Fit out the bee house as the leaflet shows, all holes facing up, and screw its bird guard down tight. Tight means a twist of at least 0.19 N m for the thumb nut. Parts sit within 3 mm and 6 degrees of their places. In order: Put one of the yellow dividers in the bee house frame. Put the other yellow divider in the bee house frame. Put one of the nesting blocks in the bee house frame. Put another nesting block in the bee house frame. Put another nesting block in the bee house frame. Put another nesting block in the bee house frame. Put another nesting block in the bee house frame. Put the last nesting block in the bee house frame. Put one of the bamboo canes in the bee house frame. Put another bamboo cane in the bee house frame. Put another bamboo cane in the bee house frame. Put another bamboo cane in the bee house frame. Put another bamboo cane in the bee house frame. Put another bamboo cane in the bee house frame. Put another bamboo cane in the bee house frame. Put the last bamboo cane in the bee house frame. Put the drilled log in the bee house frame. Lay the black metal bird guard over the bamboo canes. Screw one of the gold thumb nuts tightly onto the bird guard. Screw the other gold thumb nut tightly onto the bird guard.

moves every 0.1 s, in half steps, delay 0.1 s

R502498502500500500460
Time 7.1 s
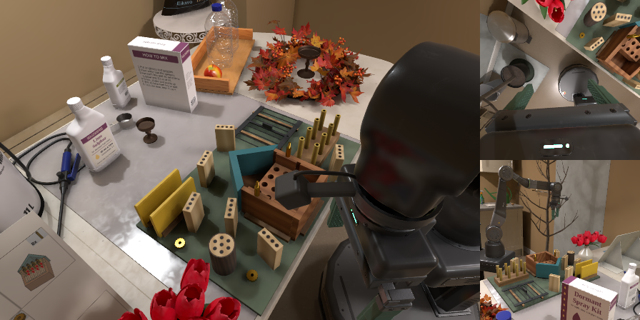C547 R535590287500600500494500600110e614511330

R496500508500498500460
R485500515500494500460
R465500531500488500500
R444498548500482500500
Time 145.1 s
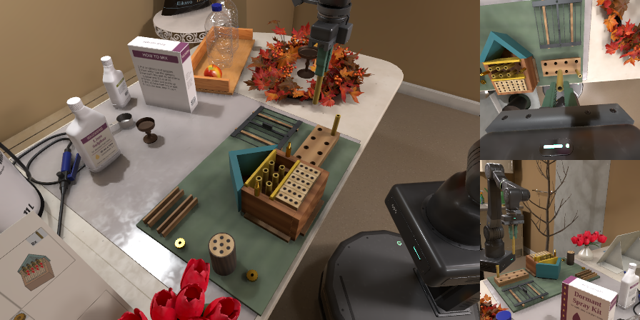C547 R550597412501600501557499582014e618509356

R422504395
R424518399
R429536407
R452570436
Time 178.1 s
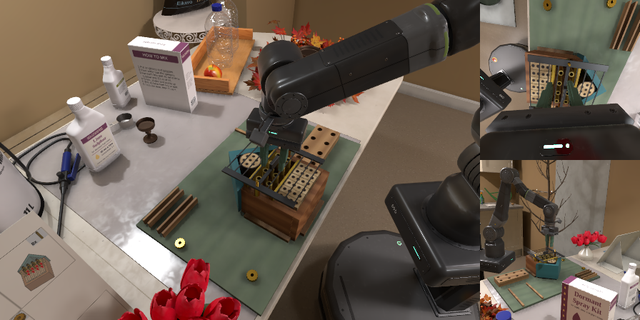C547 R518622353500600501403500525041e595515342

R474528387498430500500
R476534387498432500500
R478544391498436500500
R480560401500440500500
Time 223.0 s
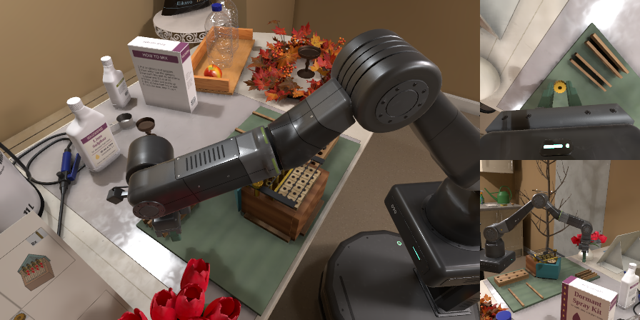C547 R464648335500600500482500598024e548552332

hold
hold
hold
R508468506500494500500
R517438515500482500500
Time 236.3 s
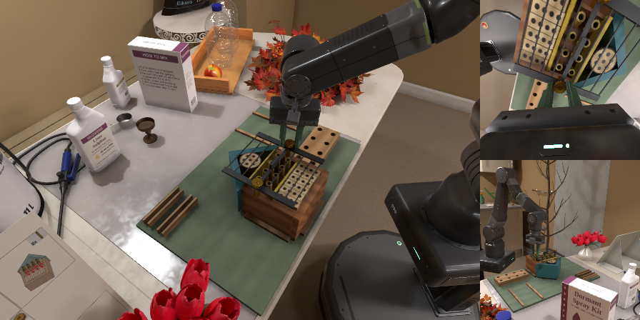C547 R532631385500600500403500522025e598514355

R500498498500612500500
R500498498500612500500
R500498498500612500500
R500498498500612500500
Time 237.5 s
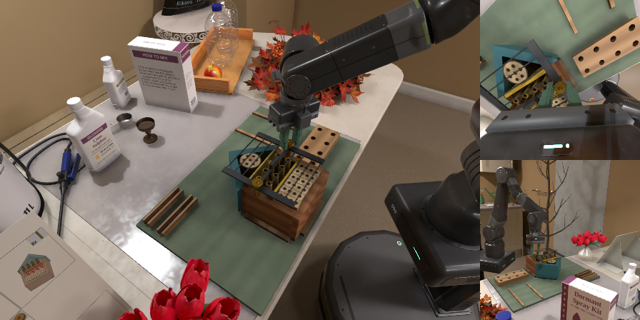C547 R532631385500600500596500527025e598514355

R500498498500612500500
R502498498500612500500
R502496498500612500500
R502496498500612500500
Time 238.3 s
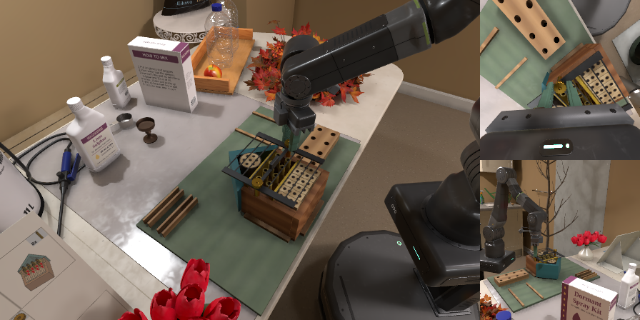C547 R532631385500600500525500403025e598514355

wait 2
R502496498500500500500
hold
R502496498500500500515
R502496498500500500509
hold
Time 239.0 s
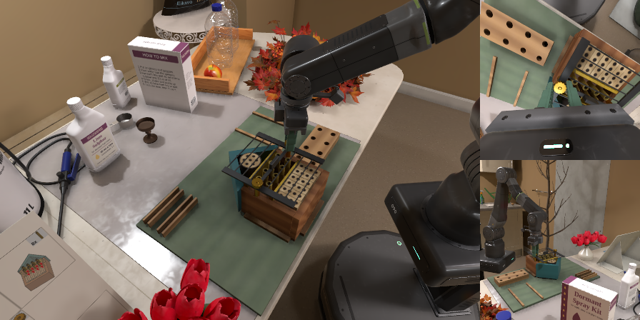C547 R532631385500600500496500400025e598514355

hold
hold
hold
R500500500500492500500
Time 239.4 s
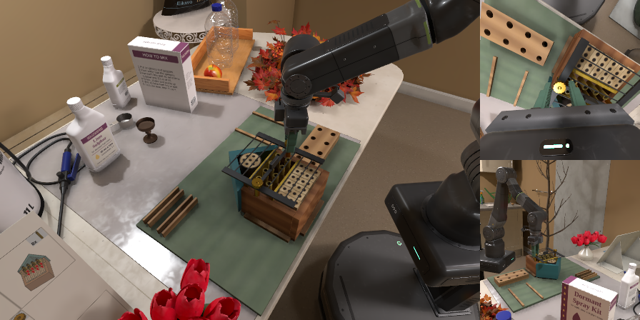C547 R532631385500600500496500400034e598514354

R500500500500452500500
R502500500500412500500
R502500500500392500500
R502500500500388500500
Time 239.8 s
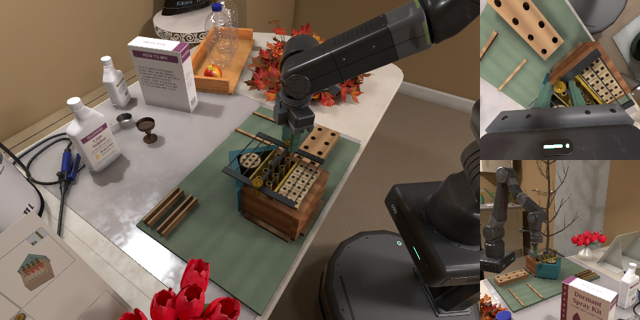C547 R532631385500600500540500408034e598514355

R502500500500388500500
R502500498500388500500
R502498498500388500500
R502498500500388500500
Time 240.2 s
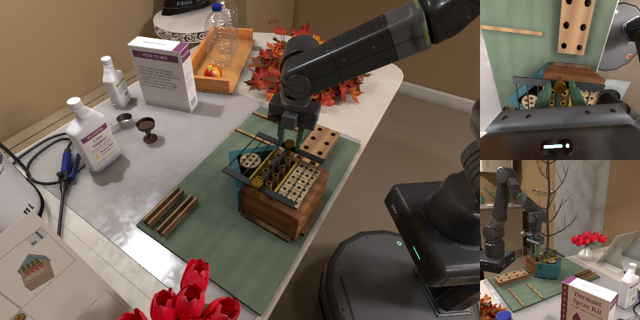C547 R532631385500600500595500469034e597514355

R502498500500388500500
R502500500500388500500
R500500498500388500500
R500498498500388500500
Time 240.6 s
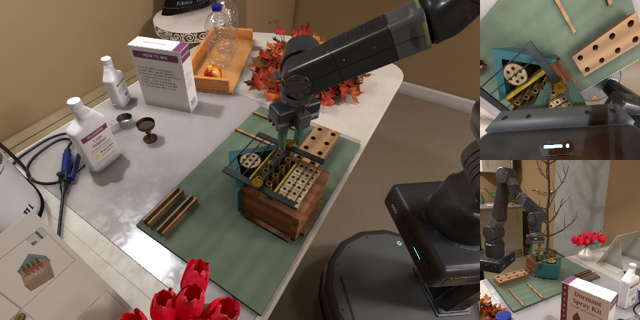C547 R532631385500600500580500560034e598514355

R502498500500388500500
R502500500500388500500
R502500500500388500500
R500498500500388500500
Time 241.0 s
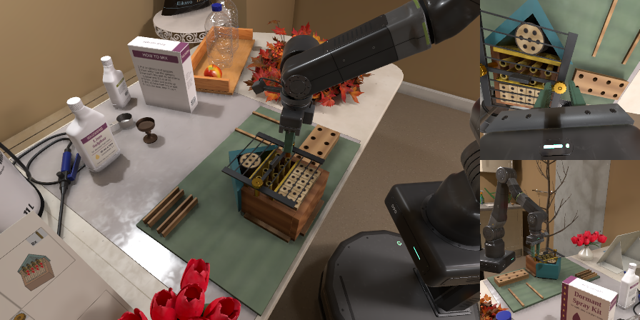C547 R532631385500600500518500598034e598514355

R502498500500388500500
R502500498500388500500
R502500498500388500500
R502498500500388500500
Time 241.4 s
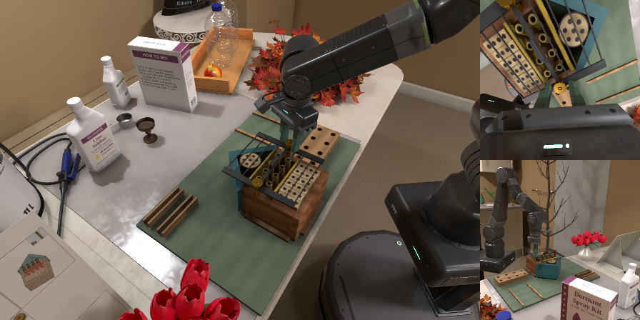C547 R532631385500600500438500579034e597514355

R502498500500388500500
R500498500500388502500
R500498498500388502500
R502498500500388500500
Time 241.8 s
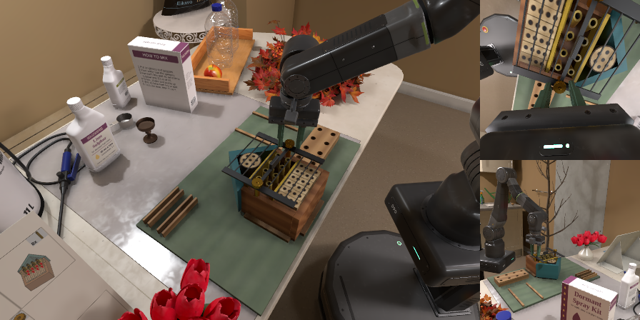C547 R532631385500600500400500506034e597514355

R502498500500388500500
R502500498500388500500
R502500498500388500500
R502498498500396500466
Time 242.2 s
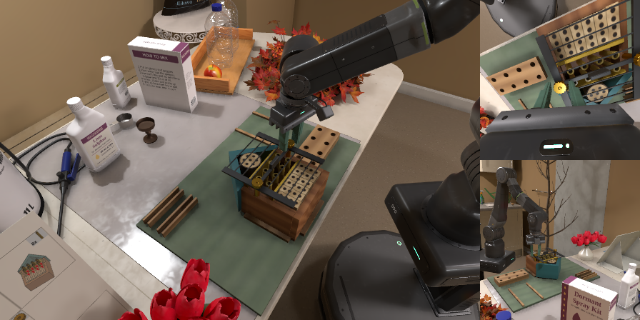C547 R532631385501600500438500422034e597514355

R502498500500436502500
R502498500500478502500
hold
R500498498500500500500
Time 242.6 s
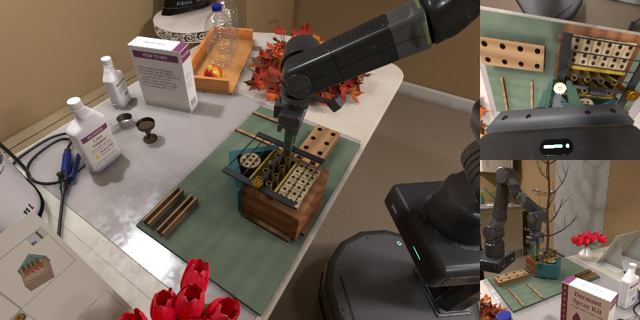C547 R533631385500600500463500407024e598514355

hold
R500498498500508500500
R500498498500548500500
R500500500500588500500
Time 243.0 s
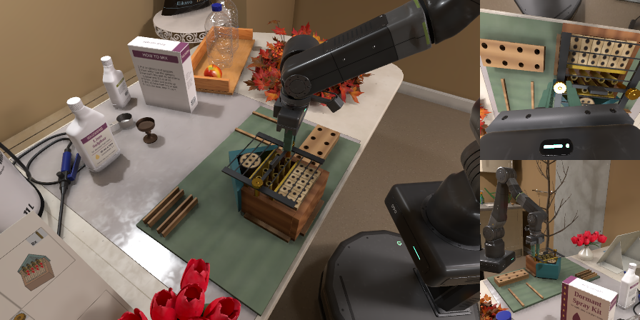C547 R532631385500600500456500410024e598514355

R500500498500608500500
R502500498500612500500
R502500498500612500500
R502498498500612500500
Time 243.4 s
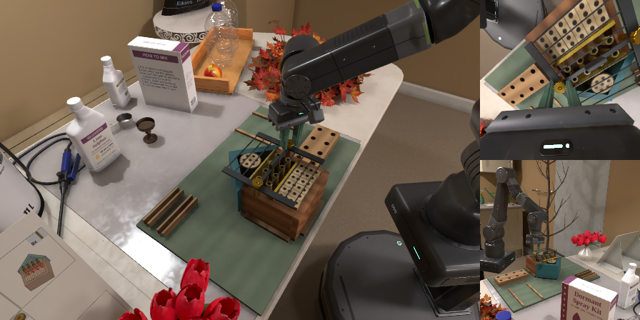C547 R532631385500600500405500469024e598514355

R502498498500612500500
R500498498500612500500
R502498498500612500500
R502498498500612500500
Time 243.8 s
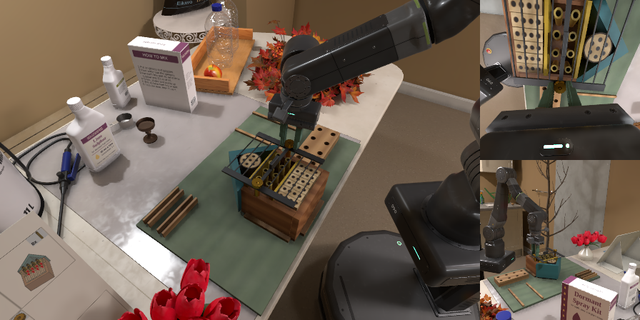C547 R532631385500600500414500551024e598514355

R502498498500612500500
R502498498500612500500
R502498498500612500500
R502498498500612500500
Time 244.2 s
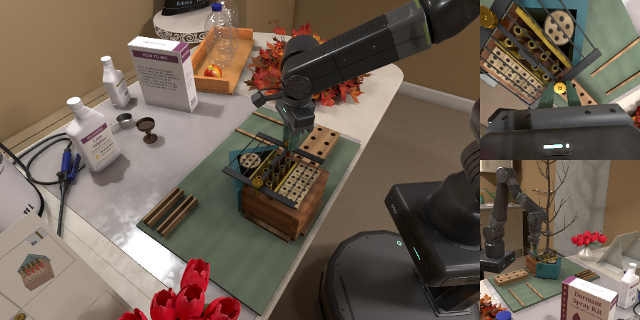C547 R532631385500600500491500600024e598514355

R502498498500612500500
R502498498500614500500
R502498498500614500500
R502498498500612500500
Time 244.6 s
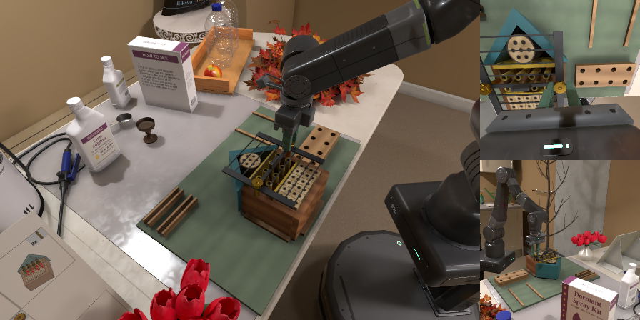C547 R532631385500600500570500572024e598514355

R502498498500612500500
R502498498500612500500
R502498498500612500500
R502498498500612500500
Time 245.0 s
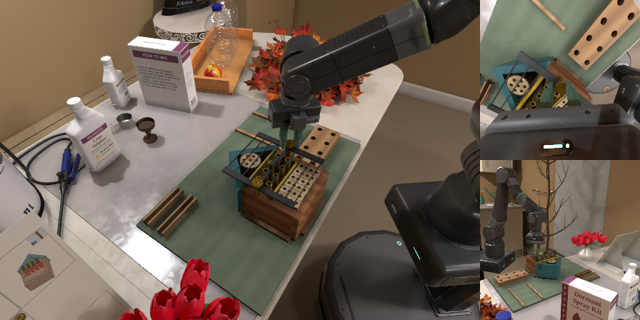C547 R532631385500600500600500496024e597514355

R502498498500612500500
R502498498500612500500
R502498498500612500500
R500498498500612500500
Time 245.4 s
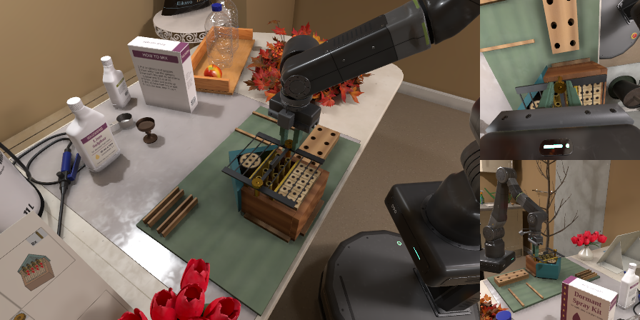C547 R532631385500600500563500422024e597514355

R502498498500612500500
R502498498500604500500
R502498498500564500500
R502498498500524500500
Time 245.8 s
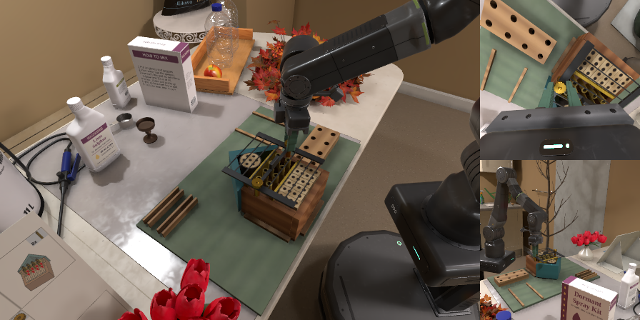C547 R532631385500600500501500400024e598514355

hold
hold
R502498498500498500514
R502498498500498500511
hold
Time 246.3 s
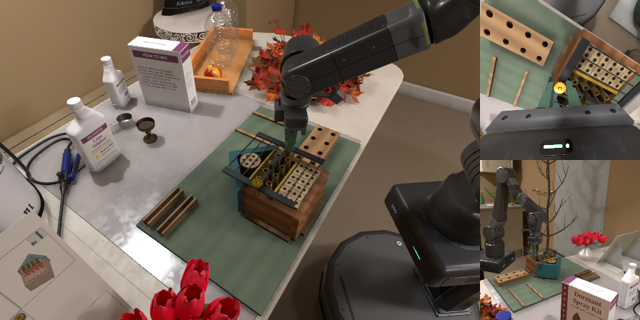C547 R532631385500600500497500400024e597514355

hold
R500498500500492500500
R500500500500454500500
R502500500500412500500
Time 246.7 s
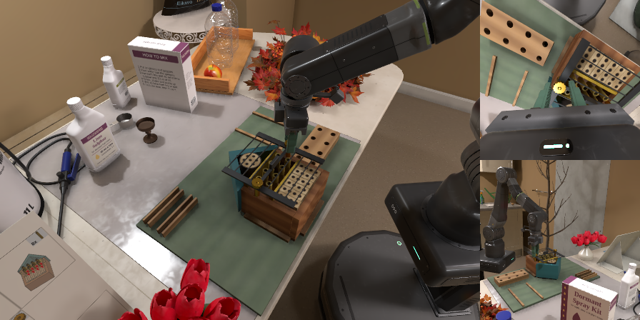C547 R532631385500600500504500400035e597514355

R502500500500392500500
R502500500500388500500
R502498500500388500500
R502498498500388500500
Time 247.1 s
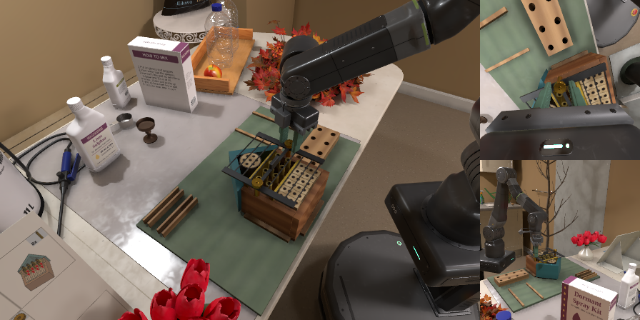C547 R532632385501600500574500433035e597514355

R500498498500388500500
R500500500500388500500
R502500500500388500500
R502498500498388500500
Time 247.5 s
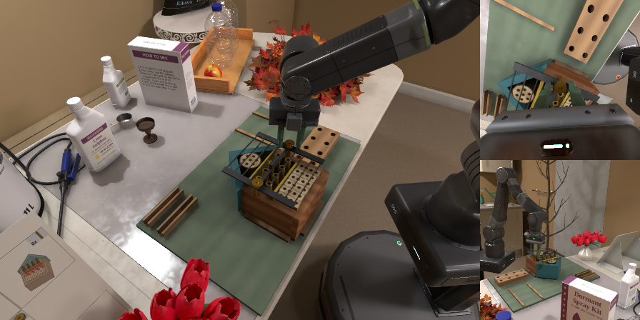C547 R532632385500600500600500501035e597514355

R502498498498388500500
R502500498500388500500
R502500500500388500500
R502498500500388500500
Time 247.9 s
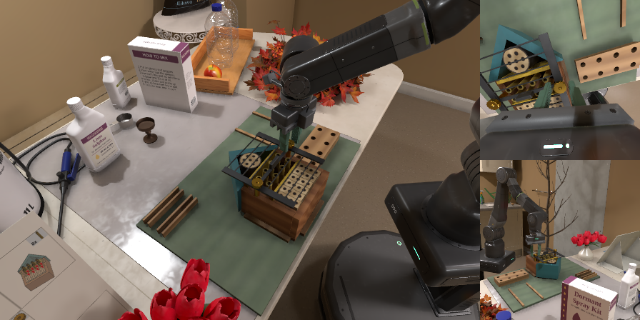C547 R533632385500600500565500576035e597514355

R502498500500388500500
R500498500500388500500
R500498500500388500500
R502500498500388502500
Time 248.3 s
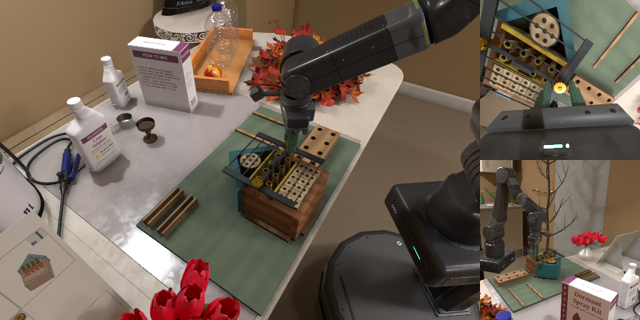C547 R532631385500600500476500597035e597514355

R502500498500388502500
R502498500500388500500
R502498500500388500500
R502500500500388500500
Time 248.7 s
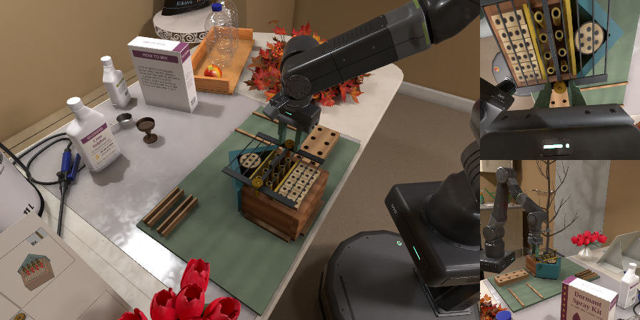C547 R532631385500600500417500555035e597514355

R502500498502388500500
R500498498500388500500
R500498498500388500500
R502498500500388502500
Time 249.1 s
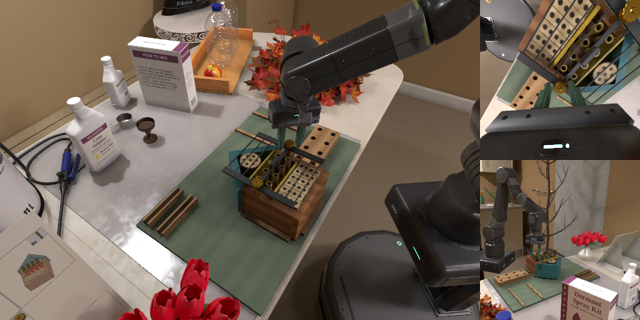C547 R532632385500600500404500474035e597514355

R502498500500388502500
R502498500500396500466
R502500500500436500500
R502500498500478500500
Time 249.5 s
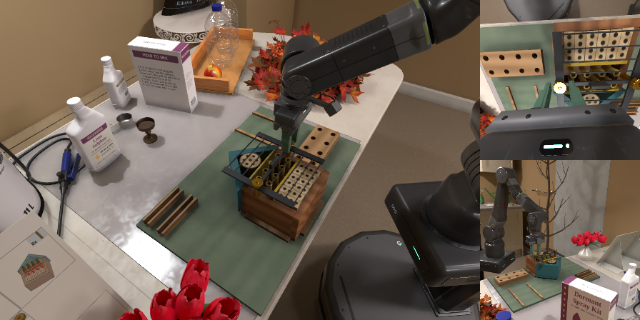C547 R532631385500600500459500409035e597514355

R502498498500496500500
R502498498500508500500
R502498498500548500500
R502498500500590500500
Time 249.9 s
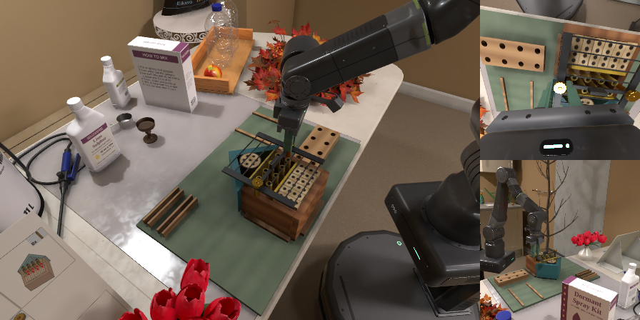C547 R532632385500600500461500408025e598514355

R502498500500608500500
R500498500500612500500
R500498498500612500500
R502498498500612500500
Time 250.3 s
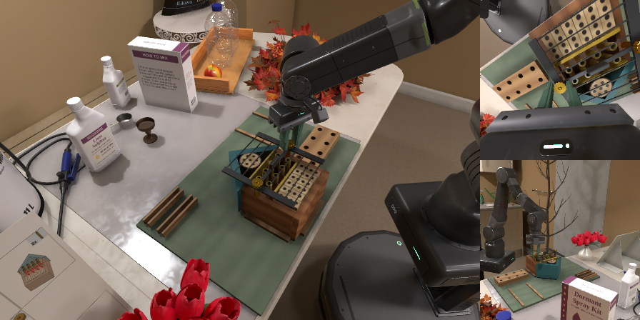C547 R532632385500600500405500469025e597514355

R502498498500612500500
R502498498500612500500
R502498498500612500500
R502498498500612500500
